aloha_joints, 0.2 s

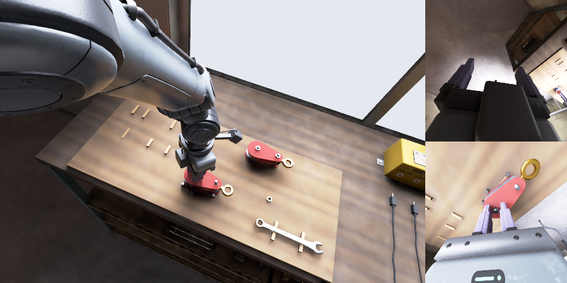R joints 8 124 -61 109 -33 19 -18, 204 -650 79, 0 1 -100, -91 -42 -1, 21. L joints 129 -3 -115 66 -84 46 153, 527 -7 349, 0 0 -100, 0 -100 0, 94. Torso joints 547. Camera -86 -631 632, 57 -10 -82, -5 -99 9
[2.251, -0.057, -2.009, 1.155, -1.458, 0.805, 2.673, 1.00, 0.142, 2.158, -1.059, 1.896, -0.584, 0.324, -0.315, 0.23, 0.547]

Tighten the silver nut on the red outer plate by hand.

[2.252, -0.057, -2.009, 1.155, -1.458, 0.805, 2.673, 1.00, 0.142, 2.158, -1.059, 1.896, -0.584, 0.324, -0.315, 0.20, 0.547]
